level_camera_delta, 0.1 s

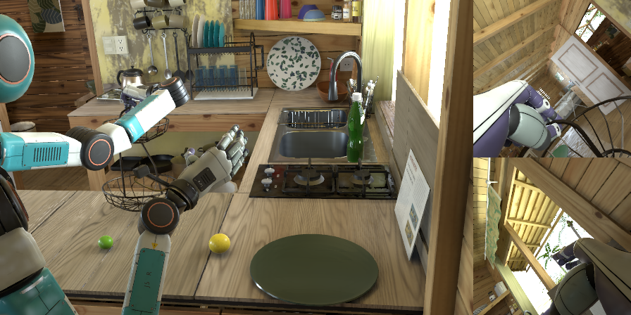R -68 338 997, 8 -17 98, 89 -43 -15, 93, tips 15 -10 122, 21 103 119, 4 105 123, -13 105 119, -28 101 98. L -364 398 1539, -58 74 33, 59 66 -46, 0, tips 17 -45 121, 24 -53 121, 6 -45 121, -8 -29 64, -17 -31 56. Camera 757, -2 35 94, 100 6 0

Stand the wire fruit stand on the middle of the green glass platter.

R500500499500500500500 L501497499500500500500t501478489i497510496m499506497r500499498l501500501
